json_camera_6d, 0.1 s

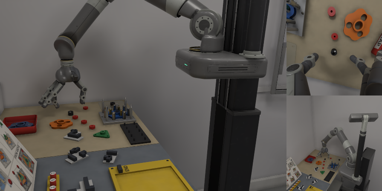R -353 31 1315, 0 96 27, -84 14 -52, 100, tips 0 -62 176, 30 125 157, 0 61 178, -30 125 157. Base. Camera 467, 2 -96 -28
{"arm": {"position": [-0.353, 0.031, 1.315], "rotation": [0.541, 0.231, -0.809, -0.841, 0.143, -0.522], "gripper": 0.100, "thumb": [0.000, -0.062, 0.176], "index": [0.030, 0.125, 0.157], "middle": [0.000, 0.061, 0.178], "ring": [-0.030, 0.125, 0.157]}, "base": [0.000, 0.000, 0.000]}

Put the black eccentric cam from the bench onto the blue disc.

{"arm": {"position": [-0.353, 0.037, 1.316], "rotation": [0.541, 0.239, -0.807, -0.841, 0.135, -0.524], "gripper": 0.100, "thumb": [0.000, -0.063, 0.176], "index": [0.030, 0.124, 0.157], "middle": [0.000, 0.062, 0.178], "ring": [-0.030, 0.124, 0.157]}, "base": [0.000, 0.000, 0.000]}
